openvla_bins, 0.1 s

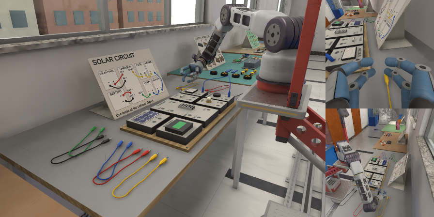R 142 -187 1452, -63 65 -43, -71 -25 66, 22, tips 18 -20 131, 18 18 128, -18 18 146, -18 -18 147. Base. Camera 451, -1 -93 -37

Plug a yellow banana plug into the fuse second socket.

126 132 132 125 125 131 45 128 128 128 128 128 128 128 128 128 128 128 128 128 128 128
